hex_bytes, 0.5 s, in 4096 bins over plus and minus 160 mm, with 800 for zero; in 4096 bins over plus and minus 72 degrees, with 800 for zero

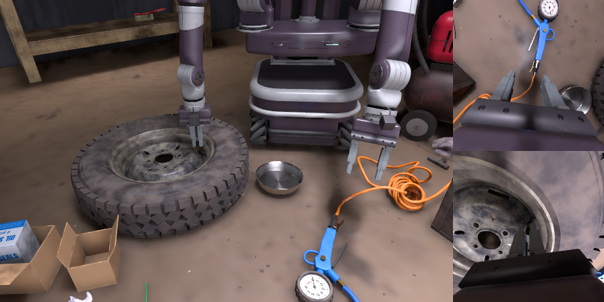R -112 491 858, 0 100 0, 100 0 2, 11. L 313 430 585, -16 95 -27, -90 -2 44, 54. Camera 614, -2 53 85, 100 4 0

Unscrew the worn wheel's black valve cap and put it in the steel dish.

7FA7FF7FD801800164FFF8008008008008008006D9
